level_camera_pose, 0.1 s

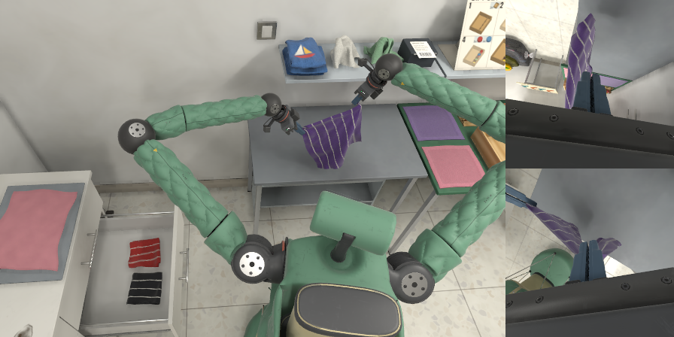R 428 962 1077, -25 94 23, 68 0 73, 2. L 236 1114 1055, 68 73 6, -8 0 100, 2. Base. Camera 2120, 2 79 61, 100 -3 0
R607740519475594523568500573002 L559778514568573506492500600002 B500500500

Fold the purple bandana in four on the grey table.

R607740519475594523568500573003 L559778514568573506492500600000
